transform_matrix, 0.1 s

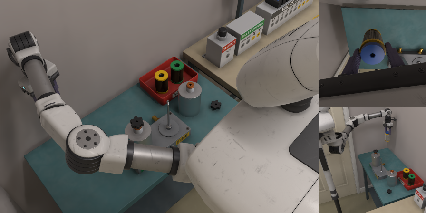R 831 180 282, 0 0 -100, 17 -98 0, 55. Base. Camera 63 400 1091, 46 -42 -78, -71 -70 -4
matrix: 0.985 0.174 0.003 0.831 0.174 -0.985 -0.002 0.180 0.002 0.002 -1.000 0.282; gripper: 0.055
base: 0.000 0.000 0.000

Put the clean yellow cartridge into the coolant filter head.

matrix: 0.982 0.190 0.002 0.811 0.190 -0.982 -0.002 0.155 0.002 0.002 -1.000 0.316; gripper: 0.045
